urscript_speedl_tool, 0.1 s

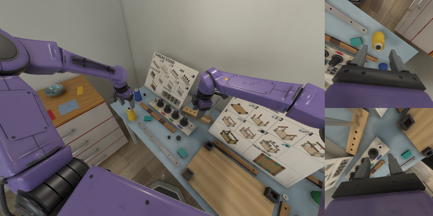R 188 460 357, 0 100 0, 11 0 -99, 50. L -213 497 445, 0 100 0, -91 0 41, 63. Base. Camera 1443, 0 76 64, 100 0 0

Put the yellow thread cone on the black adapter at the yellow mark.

speedl(in_tool([0.000, 0.000, 0.000, 0.00, 0.00, 0.00]), a=5) # right
rq_move(119) # right
speedl(in_tool([0.005, -0.007, 0.055, 0.00, 0.00, 0.00]), a=5) # left
rq_move(84) # left
set_base([0.000, 0.000, 0.00])
